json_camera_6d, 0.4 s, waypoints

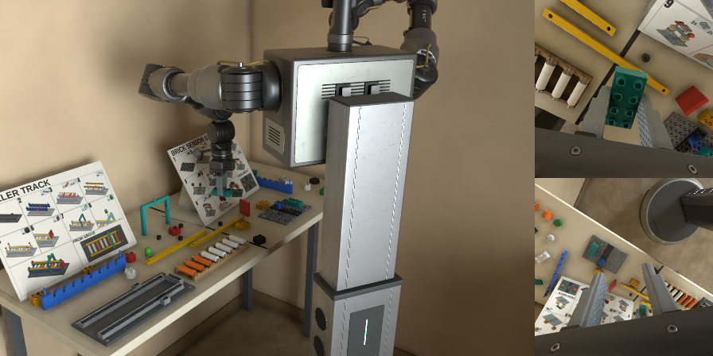R 239 -306 1762, -2 93 36, 18 36 -92, 41. L -156 41 1827, -1 93 36, 25 -34 91, 30. Base. Camera 855, 2 -93 -36
{"right": {"position": [0.239, -0.306, 1.762], "rotation": [0.983, -0.051, 0.177, 0.184, 0.356, -0.916], "gripper": 0.041}, "left": {"position": [-0.156, 0.041, 1.827], "rotation": [-0.969, -0.102, 0.226, 0.247, -0.344, 0.906], "gripper": 0.030}, "base": [0.000, 0.000, 0.000]}

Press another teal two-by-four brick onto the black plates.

{"right": {"position": [0.240, -0.306, 1.762], "rotation": [0.983, -0.050, 0.178, 0.184, 0.356, -0.916], "gripper": 0.041}, "left": {"position": [-0.039, 0.076, 1.911], "rotation": [-0.899, -0.172, 0.404, 0.439, -0.319, 0.840], "gripper": 0.000}, "base": [0.000, 0.000, 0.000]}
